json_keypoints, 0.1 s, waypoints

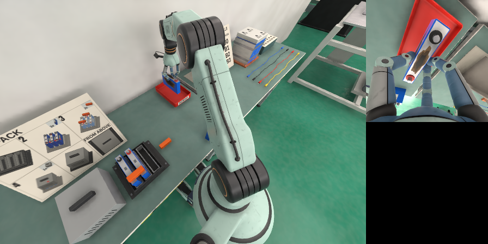R 548 -251 148, -1 0 -100, -2 -100 0, 14, tips 0 -34 146, 5 3 146, -5 3 145. Base. Camera 26 161 650, 39 -37 -84, -69 -72 0
{"arm": {"points": [548.6, -251.4, 267.6, 548.2, -233.9, 147.7, 547.7, -268.0, 147.6], "thumb": [0.0, -34.0, 145.6], "index": [4.9, 2.9, 145.9], "middle": [-4.7, 2.9, 145.3]}, "base": [0.0, 0.0, 0.000]}

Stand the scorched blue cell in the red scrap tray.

{"arm": {"points": [555.6, -262.5, 269.0, 556.0, -238.6, 149.1, 555.3, -285.9, 149.0], "thumb": [0.0, -7.1, 134.5], "index": [-25.9, -15.3, 117.0], "middle": [25.0, -14.3, 117.4]}, "base": [0.0, -0.2, 0.000]}
